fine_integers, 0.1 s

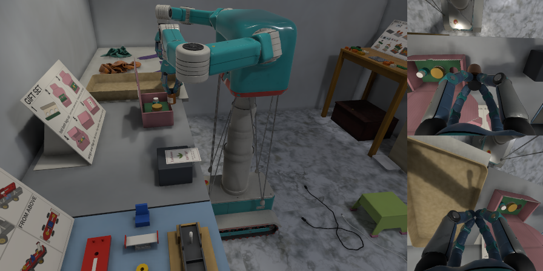R 391 -242 973, 8 19 -98, 44 87 20, 5, tips 0 -9 123, 9 0 123, 0 9 123, -9 0 124. L 366 151 953, 0 0 -100, -75 67 0, 19, tips 0 13 122, 14 0 122, 0 -19 123, -18 0 123. Base. Camera 408 1147 1365, -15 -83 -54, -99 16 3
39064,-24169,97338,7115,30094,3134,524,0,-918,12305,915,0,12350,0,946,12332,-948,0,12363,36621,15140,95290,12847,-28660,-74,1884,0,1315,12242,1434,0,12249,0,-1909,12264,-1762,0,12316,0,0,0

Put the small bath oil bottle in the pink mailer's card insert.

39042,-24183,97352,7121,30101,3132,499,0,-890,12287,887,0,12342,0,918,12338,-930,0,12362,39738,10856,93307,12968,-28596,-80,360,100,678,11925,434,-100,11849,300,-409,11564,-550,-300,11803,-27,0,0
